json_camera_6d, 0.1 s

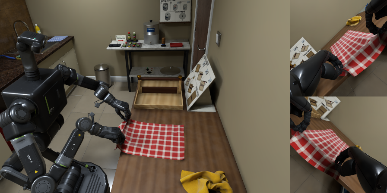R -141 248 1069, 30 79 54, 95 -32 -6, 0, tips 17 43 122, 23 57 124, 6 55 123, -10 43 56, -22 42 51. L -121 142 1237, 28 85 45, -91 8 42, 0, tips 15 -42 123, 24 -53 125, 6 -53 124, -10 -43 56, -22 -42 51. Base. Camera 833, -4 -84 -54
{"right": {"position": [-0.141, 0.248, 1.069], "rotation": [-0.121, -0.529, 0.840, 0.947, -0.316, -0.063], "gripper": 0.000, "thumb": [0.017, 0.043, 0.122], "index": [0.023, 0.057, 0.124], "middle": [0.006, 0.055, 0.123], "ring": [-0.010, 0.043, 0.056], "little": [-0.022, 0.042, 0.051]}, "left": {"position": [-0.121, 0.142, 1.237], "rotation": [-0.316, 0.521, -0.793, -0.906, 0.083, 0.416], "gripper": 0.000, "thumb": [0.015, -0.042, 0.123], "index": [0.024, -0.053, 0.125], "middle": [0.006, -0.053, 0.124], "ring": [-0.010, -0.043, 0.056], "little": [-0.022, -0.042, 0.051]}, "base": [0.000, 0.000, 0.000]}

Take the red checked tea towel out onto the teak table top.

{"right": {"position": [-0.143, 0.253, 1.073], "rotation": [-0.121, -0.529, 0.840, 0.947, -0.316, -0.063], "gripper": 0.000, "thumb": [0.016, 0.053, 0.118], "index": [0.023, 0.052, 0.123], "middle": [0.005, 0.052, 0.122], "ring": [-0.010, 0.042, 0.056], "little": [-0.021, 0.041, 0.052]}, "left": {"position": [-0.122, 0.146, 1.240], "rotation": [-0.316, 0.522, -0.792, -0.906, 0.083, 0.416], "gripper": 0.000, "thumb": [0.016, -0.055, 0.118], "index": [0.022, -0.045, 0.122], "middle": [0.006, -0.047, 0.122], "ring": [-0.010, -0.043, 0.056], "little": [-0.021, -0.041, 0.051]}, "base": [0.000, 0.000, 0.000]}
